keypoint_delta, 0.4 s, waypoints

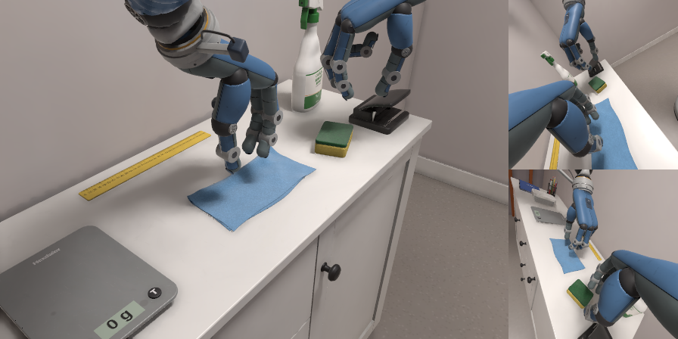R 219 340 829, 1 100 0, -100 1 5, 43, tips 26 40 198, 42 110 199, 11 109 200, -18 65 107. L -19 389 656, -1 100 -3, -55 -3 -84, 44, tips 27 -40 198, 42 -110 200, 11 -110 200, -19 -65 107. Camera 472, 0 55 84, 100 1 0

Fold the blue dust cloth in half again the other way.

R540501510503500502493498496t500500500i500500500m500500500r500500500 L515501507492502508512498505t500500500i500500500m500500500r500500500
